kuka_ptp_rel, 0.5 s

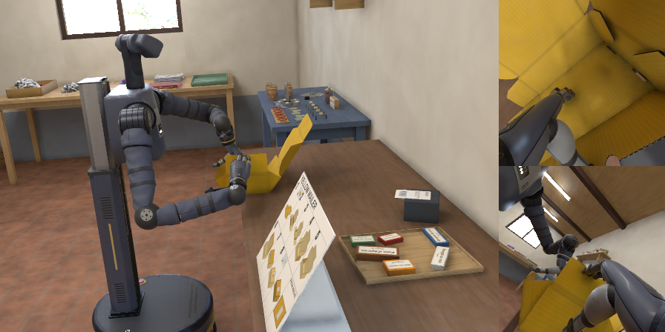R joints 1 27 -4 101 -55 72 97, 419 -119 880, 13 88 -45, 6 45 89, 96, tips 15 -12 123, 21 101 126, 4 107 126, -13 107 122, -28 105 102. L joints 65 34 -82 122 55 -93 81, 390 71 813, -39 3 -92, -92 6 39, 96, tips 15 36 106, 21 -130 107, 4 -131 107, -13 -131 104, -31 -125 83. Torso joints 631. Base. Camera 386 -2010 1517, 4 95 -31, 100 -6 -6

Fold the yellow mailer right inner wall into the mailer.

R: PTP_REL {A1 1.37, A2 1.14, A3 -3.44, A4 2.96, A5 -4.99, A6 -3.92, A7 3.51}
R: SET_middle({middle_x 0.0, middle_y -1.5, middle_z 0.0})
L: SET_middle({middle_x -1.0, middle_y 0.0, middle_z 1.1})
